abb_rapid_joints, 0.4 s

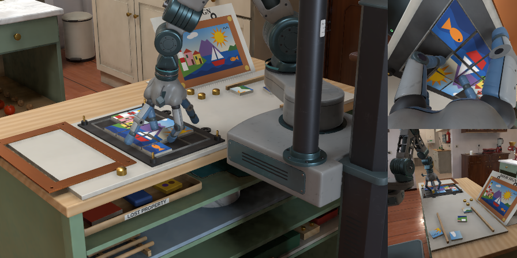R joints 25 -79 21 131 7 23 51, 430 162 839, 15 0 -99, 99 0 15, 51, tips 0 -33 157, 109 0 149, 0 37 157, -109 0 150. Torso joints 588. Base. Camera -838 1086 1493, 72 -58 -38, -64 -77 -2
MoveAbsJ [24.8,-78.6,20.8,131.0,7.3,23.0,50.7], vmax, fine, tool0;
g_MoveTo 51.2;
Set_thumb [0.0,-33.5,156.7];
Set_index [109.5,0.0,149.2];
Set_middle [0.0,36.7,157.4];
Set_ring [-109.2,0.0,149.6];
Set_torso [588.4];
Set_base [0.0,0.0,0.0];

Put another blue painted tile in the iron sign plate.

MoveAbsJ [24.8,-78.6,20.9,131.0,7.4,22.9,50.8], vmax, fine, tool0;
g_MoveTo 61.6;
Set_thumb [0.0,-40.4,156.9];
Set_index [110.8,0.0,148.4];
Set_middle [0.0,42.5,157.5];
Set_ring [-110.6,0.0,148.8];
